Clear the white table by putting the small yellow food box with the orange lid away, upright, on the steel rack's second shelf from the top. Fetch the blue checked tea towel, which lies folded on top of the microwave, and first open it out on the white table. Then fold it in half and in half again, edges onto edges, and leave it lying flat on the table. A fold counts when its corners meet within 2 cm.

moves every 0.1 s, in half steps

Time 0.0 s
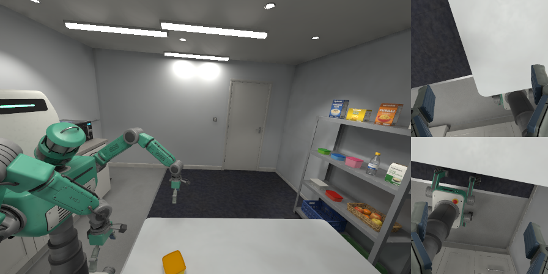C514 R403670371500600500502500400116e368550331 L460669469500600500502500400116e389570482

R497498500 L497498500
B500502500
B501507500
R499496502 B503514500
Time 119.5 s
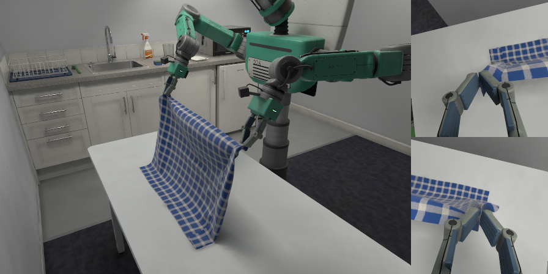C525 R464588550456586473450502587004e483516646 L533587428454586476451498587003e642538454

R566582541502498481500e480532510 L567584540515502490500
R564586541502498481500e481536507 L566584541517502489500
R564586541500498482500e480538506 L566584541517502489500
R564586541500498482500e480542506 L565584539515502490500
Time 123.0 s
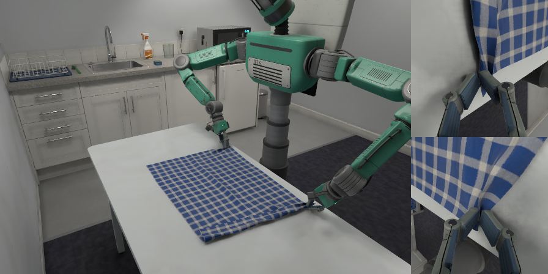C525 R530672589527584453459554573004e472581672 L602672465472584547458445573003e670563459

R500494504500500500516 L503494501500502500516
R499492507 L504492498
R498492510501500502525 L506490495499500498526
R497492513505500504500 L507490492495500496500
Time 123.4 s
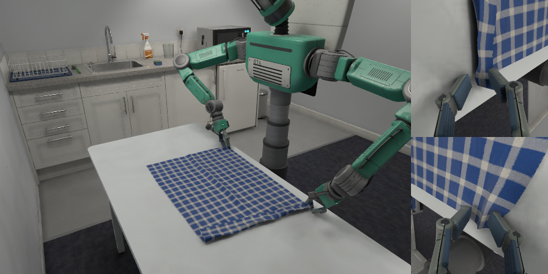C525 R530671591526584453458554573029e472580673 L602671463474584547458446573029e671563460

R494494514511500508503 L506492490489500492503
R492498515520500512500 L507496487480500488500
R491502518528500515500 L511500486472502485500
R489502523534500518500 L513502482467502483500
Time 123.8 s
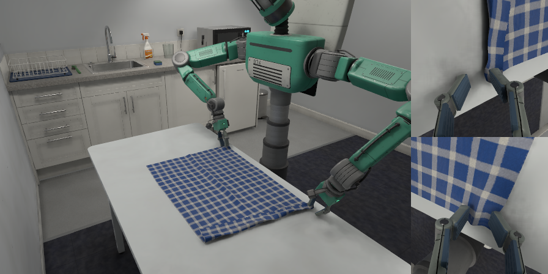C525 R528671594519592467454538580030e471576667 L604671460482592534455462581030e673563461

R485500528534500518500 L515500477466500482500
R482496534532500519500 L517494471466500482500
R481488537531500518500 L518486469468500481503
R489462522526500516503 L510460484474500484503
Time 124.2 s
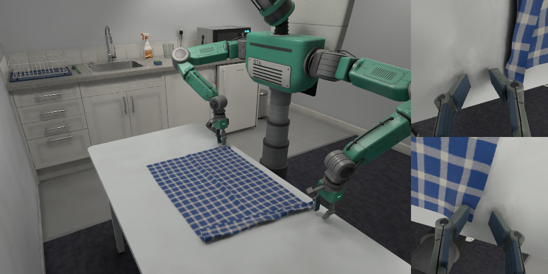C525 R524670600506599489451513586030e471569656 L607670454494599512451487586030e676564462

R499434498520500512504 L496434502478500489504
R508414480515500508500 L485412519485500492500
R512408471512500505500 L482408527490500494500
R511426474506500504500 L483424524494500496500
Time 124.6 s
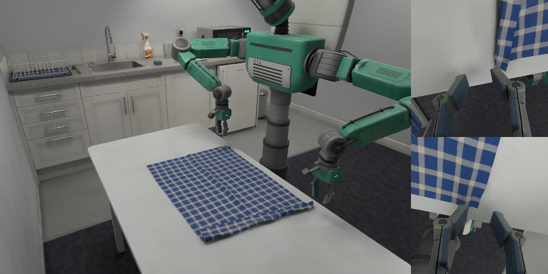C525 R526653595500600498451502587034e472555645 L604653457499600501451498587034e682565466

R508450485504492503500 L489448517496494497500
R504476495503456501500 L495474512498458496500
R502490499500416500500e512470476 L497490508499418498500
R500498500500394500500e511470477 L500496504500394500500
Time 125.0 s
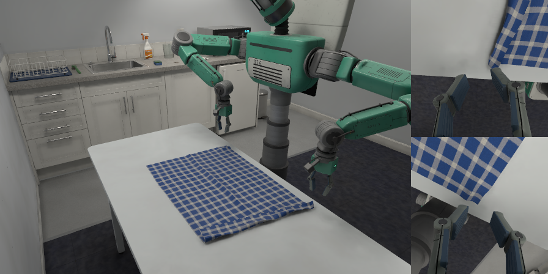C525 R526649594500600500421500562034e474547641 L603649459500600500422500563034e683566466

R499498503500390500500 L501498502500388500500
R501498502500388500500e514470475 L501496502500388500500
R502498504500390500500 L499496503500390500500
R502498504500390500500 L500496504500388500500
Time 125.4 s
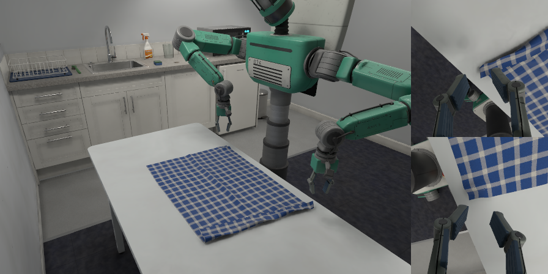C525 R526649594500600500401500489034e477540636 L603649459500600500401500489034e683566467

R499498503500396500500e514472479 L502496504500396500500e496494500
R499498503500432500500 L502498504500432500500
R501498502499472498500
L499496503
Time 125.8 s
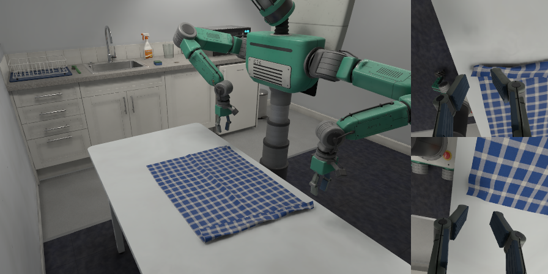C525 R526649594500600500413500450034e479537633 L603649459500600501413500451034e683565466

L501494502500500500500
L499496503500500500505
L488496504
L472496507500500500515
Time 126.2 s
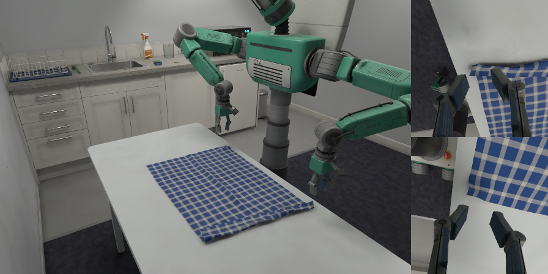C525 R527649594501600500413500450034e479537634 L602649459500600501413500451037e682565466

L446494512
L421494518497500499517
L401492521
L391492524500500500515
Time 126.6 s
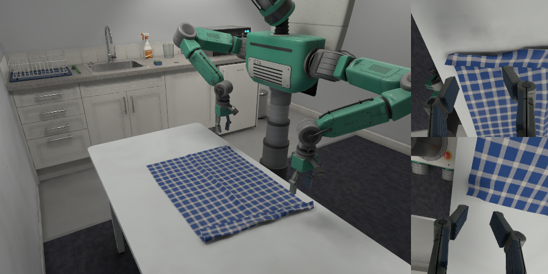C525 R526649594501600500413500450034e479537634 L585648462500600500413500451066e664558457

L387492524
L386490522500500500515e367472478
L387490524498500501500
L388492523499500503514
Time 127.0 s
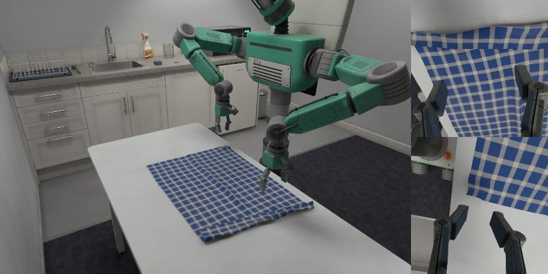C525 R526649594501600500413500450034e479536633 L561648467501600500413501451093e636552452

R502498504 L387492524
L388492523499500503512
L396492521498500501500e399504518
L411492519500500500504
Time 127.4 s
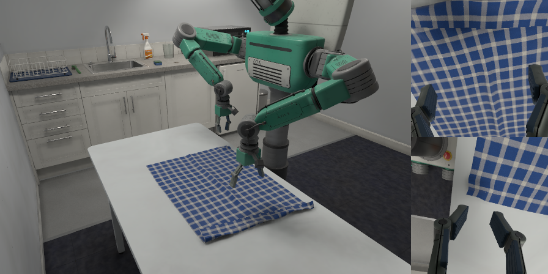C525 R526649594501600500413501450034e479537633 L539647471501600500413500451115e613550454

L433492514
L458494510
L482496505
L496496505
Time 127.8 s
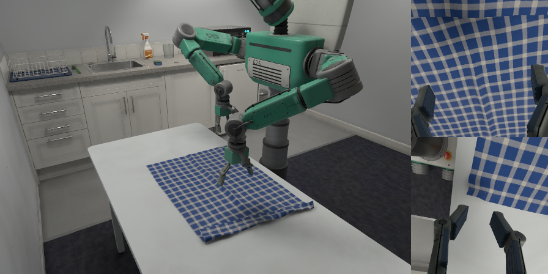C525 R526649594501600500413500450034e479536633 L531646472501600500413501451115e603550457

L501496502
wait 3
L503496501
hold
hold
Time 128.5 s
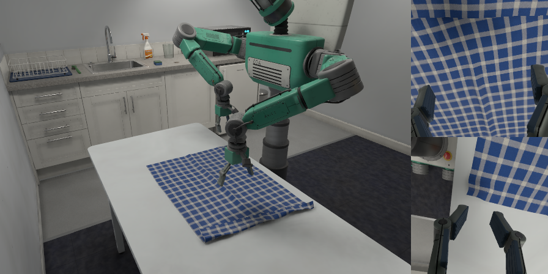C525 R526649594501600500413500450034e479537633 L531646472500600500413500451115e603550457

hold
L490510494
L477526482
L461548468
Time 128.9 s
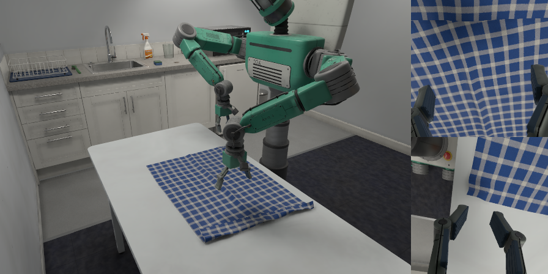C525 R527649594501600500413500450034e479537633 L528650469500600500413501451115e601552458

Re500502500 L449564457498498501500e446558521
L441574451e440574528
L444576452
L458570458
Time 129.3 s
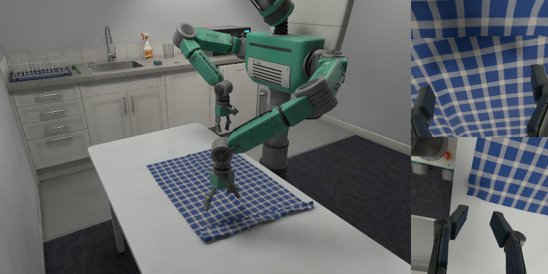C525 R526649594501600500413500450034e479537633 L516666459501600500413501450115e590565463

L476562467
L498546470
L517530467
L530512458496500500500
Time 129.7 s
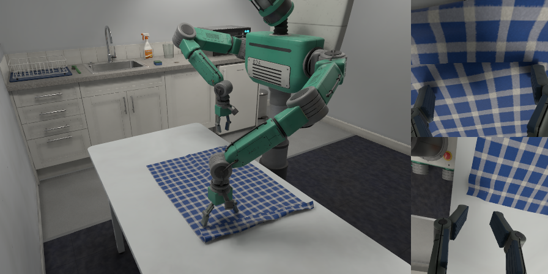C525 R526649594501600500413500450034e479537633 L517675452501600500413500450115e586573466

L536502448
L537496445496500500500e523512488
L537496445497500499500
L539496444496500497500
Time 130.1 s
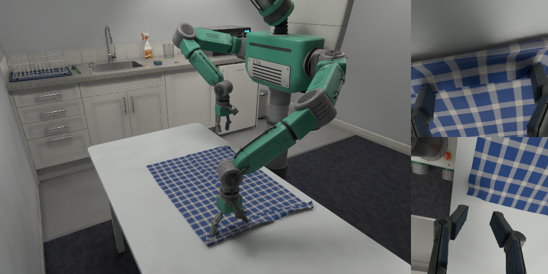C525 R526649594501600500413500450034e479537633 L524676440501600497413500450115e591574464

L537494445496500497500
L538494447494500496500
L538494447492500497500
L540494446491500496500
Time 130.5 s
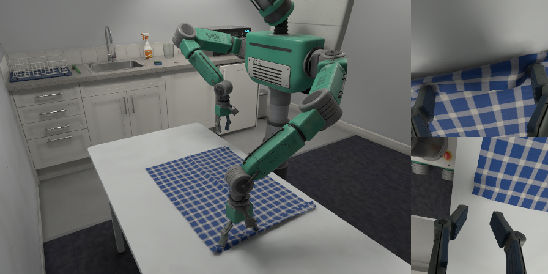C525 R526649594501600500413500450034e479537633 L532676428503600493413499450115e594574462

L542492447488500495500e511508495
L542492450487500493500e510508497
L544490450487500493500e509506495
L543484456490500494500
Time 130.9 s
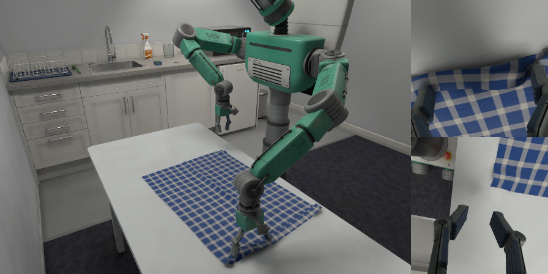C525 R526649594501600500413500450034e479537633 L540675417508599485413500450115e598574460

L544474468494500496500
L544450498501500502500
L545428526507500505490
L544418556512500505500e582442472
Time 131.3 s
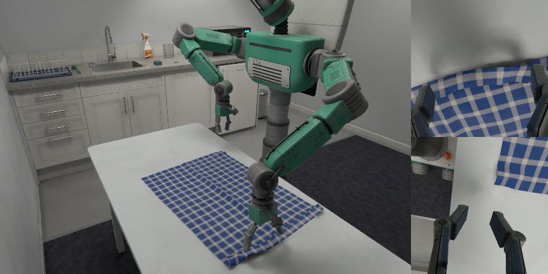C525 R526649594501600500413501450034e479537633 L549664418506599487413499450115e608565455

L539424577512500505470e581450479
L534436593511500503500e575462489
L530444603511500503460
L529450609508500503470
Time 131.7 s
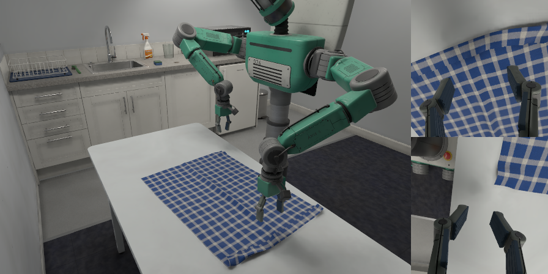C525 R526649594501600500413501450034e479536633 L556652436502600493413499451069e625556452

L529452609508500503470
L529452609508498503500
L528454603508498503485
L522464583507500501500
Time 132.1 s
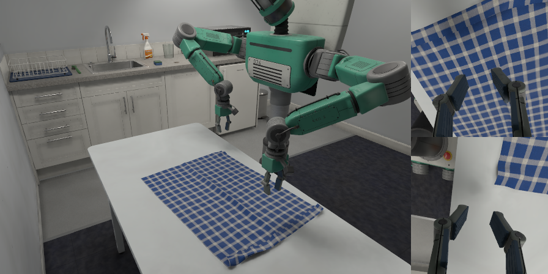C525 R526649594501600500413501450034e479537633 L561643457500600498413499450035e636551452

L516474557e516500501
L507486530
L503494514503500501500
hold
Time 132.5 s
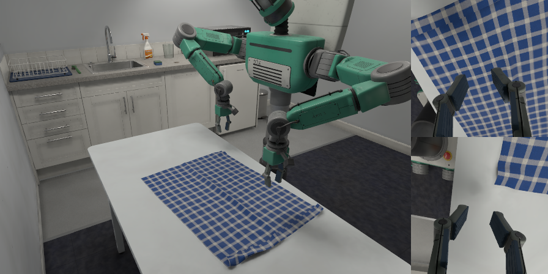C525 R526649594501600500413501450034e479537634 L563642462500600500413500450035e639551452

hold
L493506490500500500523
L481518476499500498540
L469534462499500498540
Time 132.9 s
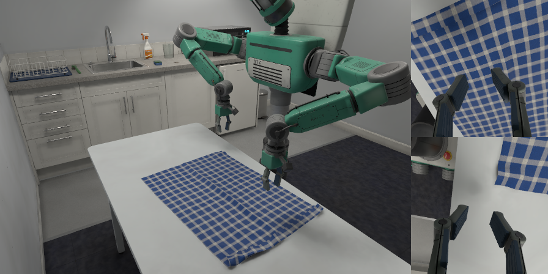C525 R527649594501600500413500450034e479537634 L560644458500600500413500450035e637552452

L461544450500500500540
L456552440500502500540
L451556435500502500540e428534503
Re501500497 L448558432498500501540e428544508
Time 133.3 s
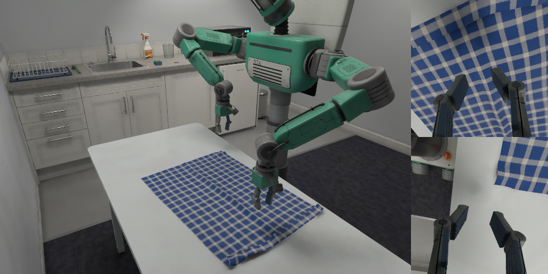C525 R526649594501600500413500450034e479537633 L551656446501600501413501451038e624556452

L447560431499500503540
L450558433499500503540
L457556441498500501540
L474552457496500502540
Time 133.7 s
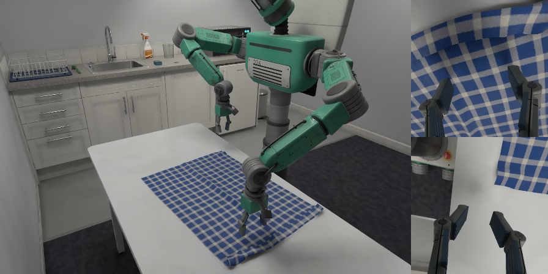C525 R526649594501600500413500450034e479536633 L541669432501600501413501451075e609566455

L490544471
L504530478
L510516479
L511506478
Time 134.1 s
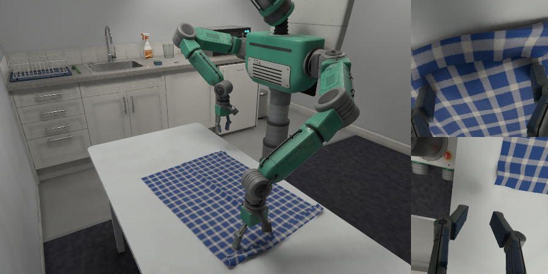C525 R526649594501600500413500450034e479536633 L541676427500600500413500451115e604572457

L513498478
L515490481497500499500
L513484482496500497500e503504501
L511478483494500496500e502500499
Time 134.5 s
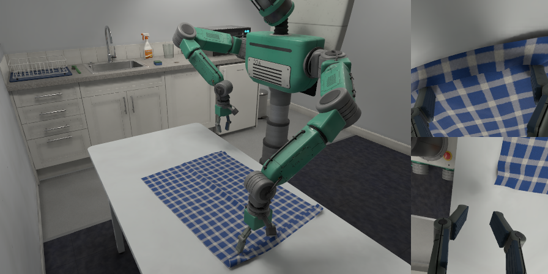C525 R526649594501600500413500450034e479536633 L544674422501600498413500451115e605572457

L513476482490500494500
L516478478487500491500
L518480473484500490500
L523486466481500489500
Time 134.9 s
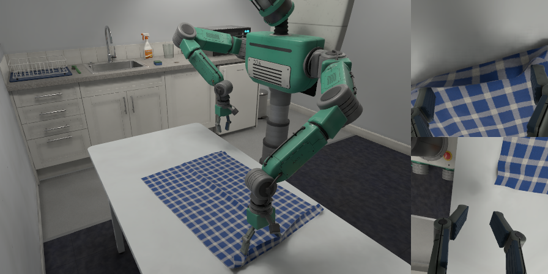C525 R526649594501600500413501450034e479536633 L547671417507599489413501451115e606569456

L525488460479500490500
L528496459479500490500
L530500458481500489500
L531500459484500490500e494516505
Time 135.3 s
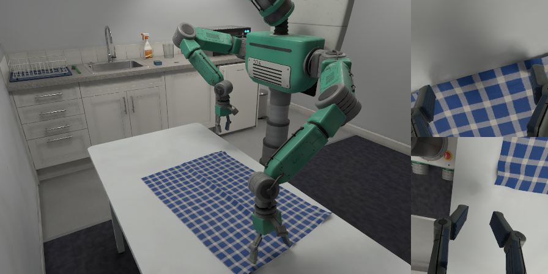C525 R526649594501600500413500450034e479536633 L553671408514596476413500450115e604568457

L531494468490500494500
L536468495497500499500
L533440530507500505495
L531420556513500509500
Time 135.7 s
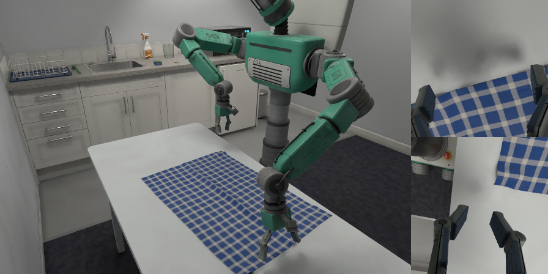C525 R526649594501600500413501450034e479536633 L559664408513596476413500451115e611564454

L528420573518500509474e586452483
L524432587518500509500
L520446600517500507469
L517456608517500507500
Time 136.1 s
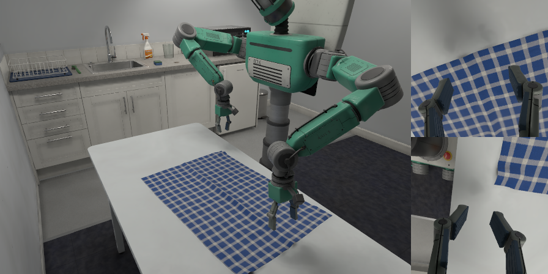C525 R526649594501600500413501450034e479536633 L563652426507599487413500451068e629554452

L518458610515498508469
L518456610515498508500
L516458606514500506480
L512464590513500504500e538500503
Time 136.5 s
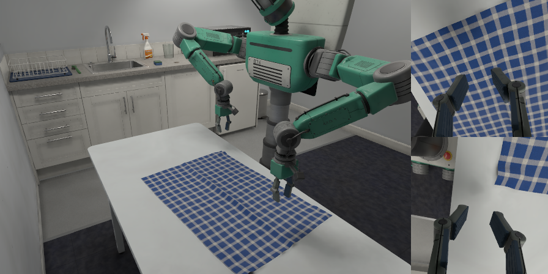C525 R527649594501600500413501450034e479536633 L567644447501600496413499451035e641551452

L510474567511500503500
L506484538
hold
hold
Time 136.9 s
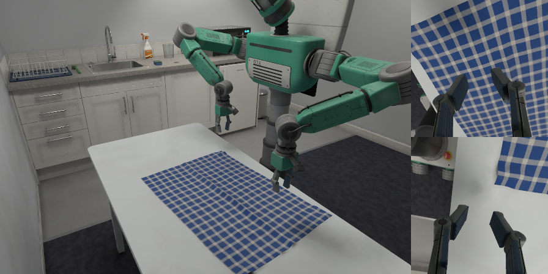C525 R526649594501600500413500450034e479536634 L568641453500600499413500451035e645552452

hold
hold
R500502500 L515504503
R499510494 L531514504500498500500
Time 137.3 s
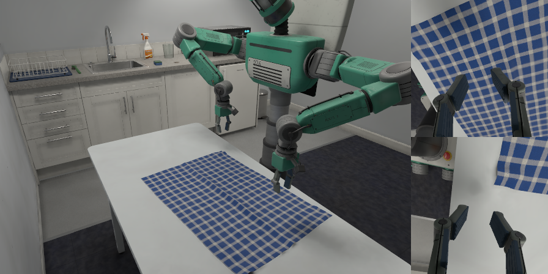C525 R526649593501600500413500450034e479537633 L569642453500600500413500450035e645552453

R497520486499498503500 L561528505500494500500
R495528478499496503500 L584540506501492502500
R494534474499496503500 L599550505501492502500
R493536472498494501500 L604552505500492500500
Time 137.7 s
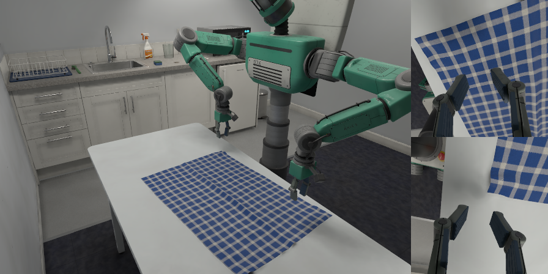C525 R525656588499600500414499448034e480541629 L586652454499600500416500446035e660557455

R491538473 L604550505500492500500
R491536473498496501500 L603550508498492501500
R492538475498496501500 L598552508498492501500e573524537
R493538477499494503500e507538478 L590552508500494500500e554514531
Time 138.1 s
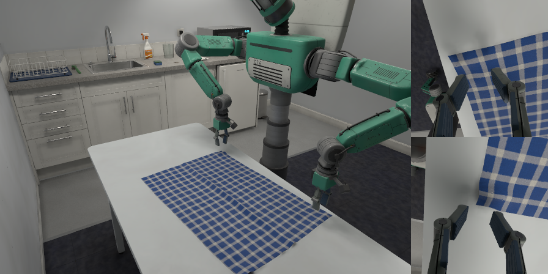C525 R523664582499600499416499445034e481547624 L607663454499600500419499441035e678564463

R495544485 L565552505500494500500
R496544493 L540550504
R499534498 L516534501
R500520500 L505520502
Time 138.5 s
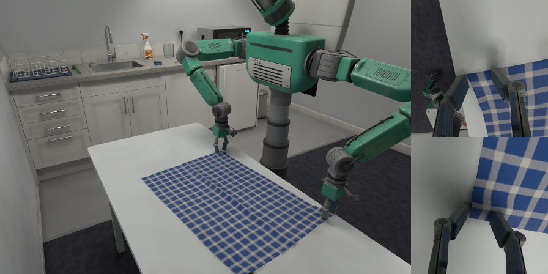C525 R523672580498600499417498444034e482555621 L614672454499600500420499440035e680565465

R501508502
hold
hold
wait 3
L499496503
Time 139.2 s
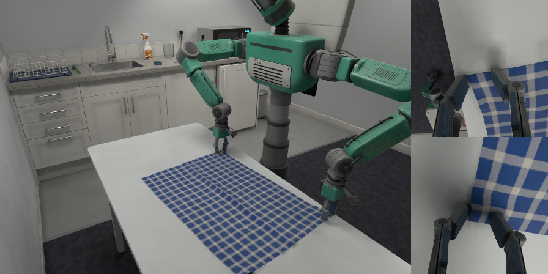C525 R523673580498600499417498444034e483556620 L614673455499600500420499440035e679565464

hold
hold
hold
R501500502 L499498503
R501502502 L499500503
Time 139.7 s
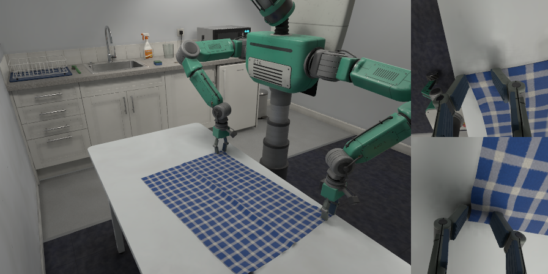C525 R523673580498600499417498444034e483556620 L614673455499600500420499440035e679564464

R499504503 L501502502
R499504503 L504504503
R500506504
L504502503
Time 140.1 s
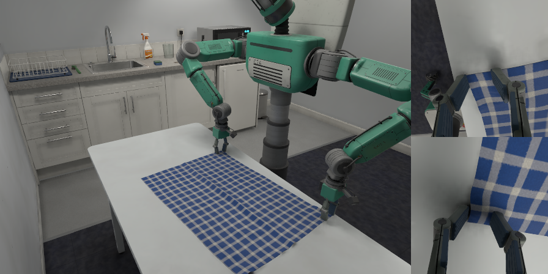C525 R522674580498600499417498444034e483556620 L614673455498600499420498440034e678564464

R503506505500500500489 L505502504500500500490
R508506507 L508502507
R513504512502500499478 L513502512501500497490
R515504512 L515502512
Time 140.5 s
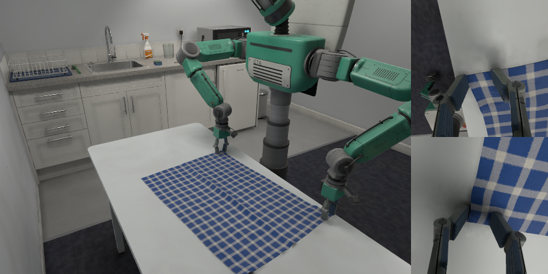C525 R523674581498600499417497444031e483557620 L614673455498600499420498440035e680565464

R514504513501500497490 L515502512
R512504510499500498493 L514502511502500499490
R509504509500500500493 L512502510502500499490
R507504505502500499493 L508502507502500499491
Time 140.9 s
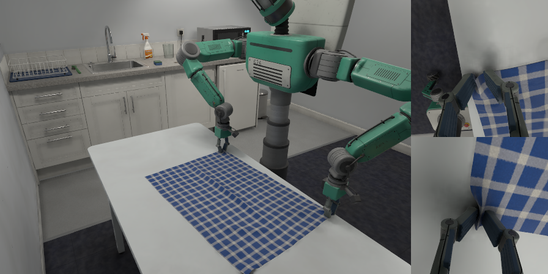C525 R525674582498600498417497444011e483557620 L616674457498600499420498440015e682565466

L505502504499500498492
R502504504500500500490
R502504504500500500490 L504500503501498497495
R502504504500500500490 L504500503502498499500
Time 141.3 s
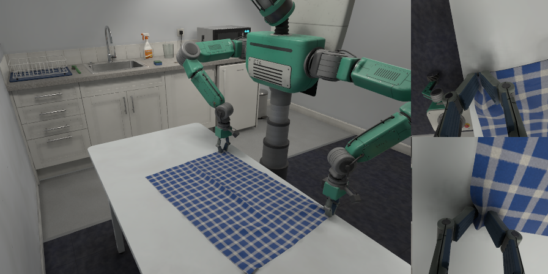C525 R526674582498600499417498444018e483557620 L616674457499600499420498440003e682565466

R499504503500500500490
R499502503500500500495
R500502504500500500487
hold
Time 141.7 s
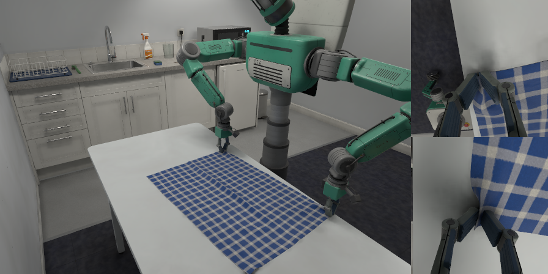C525 R526674582498600499417498444005e483557620 L616674457498600500420498440003e682565466

hold
R501504502
hold
hold
R502494504 L503492501
